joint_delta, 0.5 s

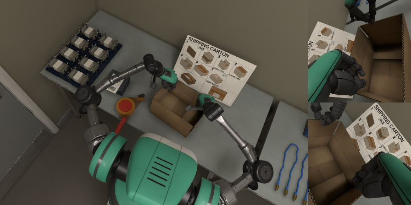R joints 87 40 -60 118 -116 91 -131, 477 -51 1059, 0 0 -100, 93 37 0, 0, tips 14 46 122, 22 51 126, 4 49 125, -12 51 122, -28 102 103. L joints 85 52 -56 102 97 -79 -17, 507 135 1058, 0 0 -100, -42 91 0, 0, tips 15 -42 124, 21 -62 125, 4 -51 125, -13 -51 122, -28 -53 109. Torso joints 231. Base. Camera -80 20 2122, 41 12 -91, 44 -90 8

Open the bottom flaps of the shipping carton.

R474513483515474476505501t505524487i497483492m500493496r500500500l500501500 L471512495516487526493501t500501500i500510500m500500500r500500500l500499500 B500500500
